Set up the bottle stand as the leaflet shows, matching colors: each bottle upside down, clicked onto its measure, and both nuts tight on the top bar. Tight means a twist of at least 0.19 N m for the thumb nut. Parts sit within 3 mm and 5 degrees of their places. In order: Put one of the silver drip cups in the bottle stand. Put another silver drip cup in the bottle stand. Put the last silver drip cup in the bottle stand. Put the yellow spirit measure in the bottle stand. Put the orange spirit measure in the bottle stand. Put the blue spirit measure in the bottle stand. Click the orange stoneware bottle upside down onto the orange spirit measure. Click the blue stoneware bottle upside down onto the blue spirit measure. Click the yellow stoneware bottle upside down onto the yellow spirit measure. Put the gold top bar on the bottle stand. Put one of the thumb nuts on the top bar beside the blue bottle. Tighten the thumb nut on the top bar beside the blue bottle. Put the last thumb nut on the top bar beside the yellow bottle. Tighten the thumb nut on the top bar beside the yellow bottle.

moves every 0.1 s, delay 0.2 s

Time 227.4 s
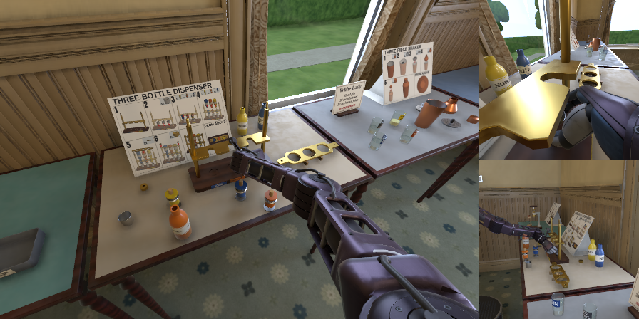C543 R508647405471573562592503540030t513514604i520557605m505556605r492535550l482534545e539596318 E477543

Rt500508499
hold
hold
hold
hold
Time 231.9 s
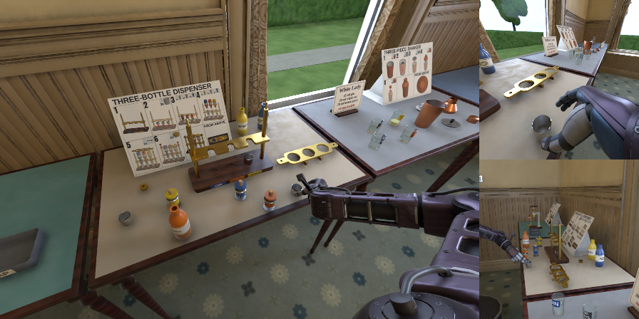C543 R554646363465579551584502555056t513505605i520574606m505574605r492534556l482533550e596579293 E477543

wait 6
R499499500
R499500501
hold
hold
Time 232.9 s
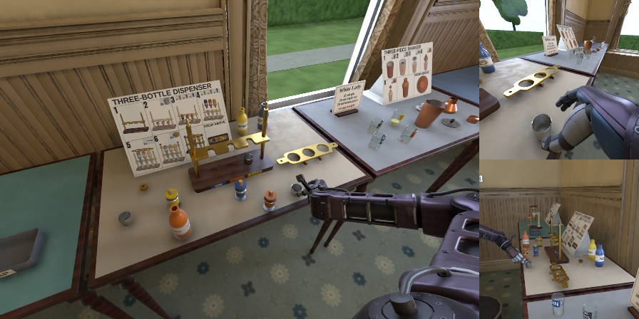C543 R553646363465579551584502555056t513505605i520574606m505574605r492534556l482533550e595579293 E477543

R499499499
hold
R498504502
R495513507
R492520510500499500500
R490521511e487515510
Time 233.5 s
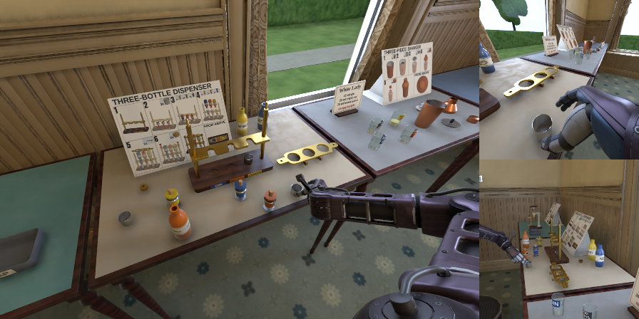C543 R553647363465579551584502555056t513505605i520574606m505574605r492534556l482533550e595580293 E477543

R492515508e490510508
R496506505
hold
hold
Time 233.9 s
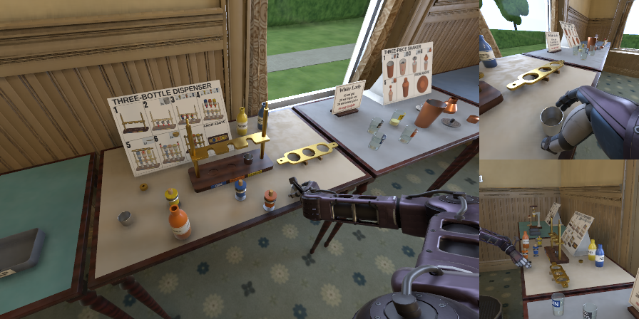C543 R550654367465579550583502556056t513505605i520574606m505574605r492534556l482533550e591585296 E477543

R499499499
Rt500505500i500497500m500495500
hold
Ri500497500m500495500
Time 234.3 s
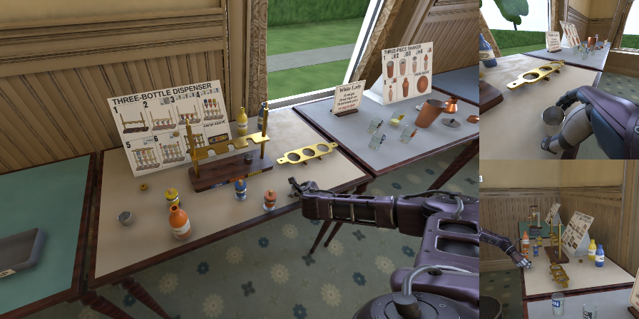C543 R550655368465579550583502556056t513505605i520574606m505574605r492534556l482533550e590586297 E477543

Rt500504500i500496500m500495500
Rt500504500m500495500
Rt500504500i500496500m500495500
Rt500504500i500495500m500495500
